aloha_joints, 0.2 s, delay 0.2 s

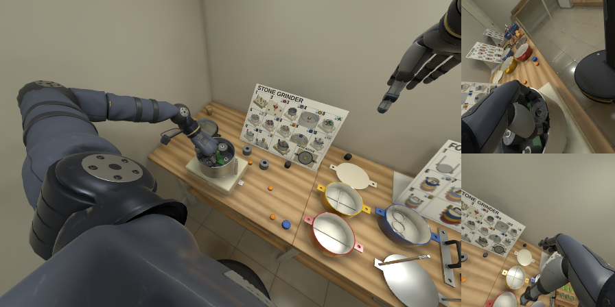R joints 105 15 -72 91 -111 101 -110, 550 3 517, 0 0 -100, 100 0 0, 96, tips 15 -12 123, 21 106 124, 4 106 125, -13 107 122, -28 104 102. L joints 45 87 -76 102 125 -51 -91, 366 385 132, 2 -1 -100, -14 99 -1, 25, tips 15 -20 125, 15 -73 125, 6 -45 63, -10 -43 56, -22 -42 51. Torso joints 806. Base. Head 40 52. Camera 108 49 711, 48 40 -78, 64 -77 0
[0.778, 1.516, -1.319, 1.782, 2.179, -0.883, -1.590, 0.26, 0.015, -0.020, 0.125, 0.015, -0.073, 0.125, 0.006, -0.045, 0.063, -0.010, -0.043, 0.056, -0.022, -0.042, 0.051, 1.833, 0.267, -1.259, 1.587, -1.944, 1.769, -1.917, 1.00, 0.015, -0.012, 0.123, 0.021, 0.106, 0.124, 0.004, 0.106, 0.125, -0.013, 0.107, 0.122, -0.028, 0.104, 0.102, 0.806, 0.000, 0.000, 0.000, 0.698, 0.900]

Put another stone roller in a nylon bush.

[0.773, 1.510, -1.322, 1.779, 2.177, -0.875, -1.593, 0.10, 0.016, -0.038, 0.121, 0.017, -0.056, 0.121, 0.006, -0.044, 0.063, -0.010, -0.044, 0.055, -0.021, -0.041, 0.051, 1.833, 0.267, -1.259, 1.588, -1.944, 1.769, -1.917, 1.00, 0.015, -0.012, 0.123, 0.021, 0.106, 0.124, 0.004, 0.106, 0.125, -0.013, 0.107, 0.122, -0.028, 0.104, 0.102, 0.806, 0.000, 0.000, 0.000, 0.697, 0.900]
